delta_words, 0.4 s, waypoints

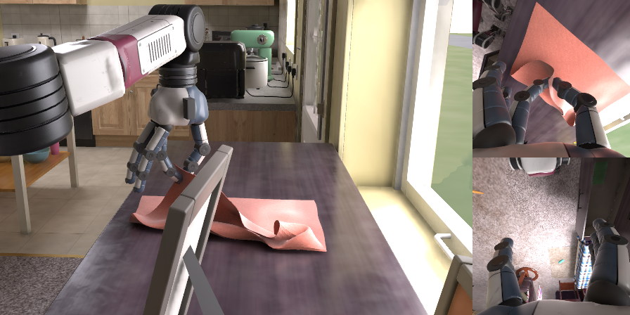R -748 153 184, 0 100 0, 100 0 -4, 126, tips 0 -75 145, 23 74 147, 0 74 147, -23 74 147. L -91 257 791, 0 100 0, 89 0 46, 0, tips 0 9 145, 23 -78 145, 0 -3 148, -23 -78 145. Camera 1382, 0 28 96, 100 -1 0

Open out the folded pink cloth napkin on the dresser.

R right 0 L left 38 up 33 near 86 ccw 3t500485493i500500500m500526485r500500500
